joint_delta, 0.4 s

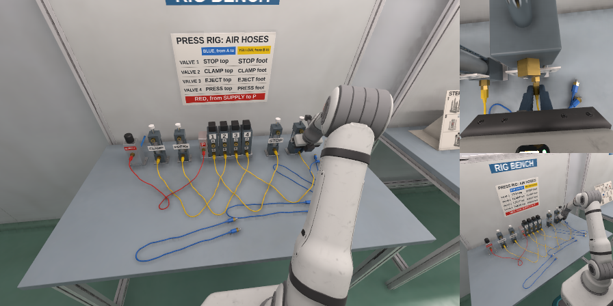R joints 26 37 91 22 31 -44, 677 -260 856, 42 0 -91, 1 -100 0, 12. Torso joints 390. Base. Head -6 40. Camera 7 141 1431, 76 -8 -64, -10 -99 0

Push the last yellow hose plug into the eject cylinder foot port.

R497508487502500502488 B500500500 E500500
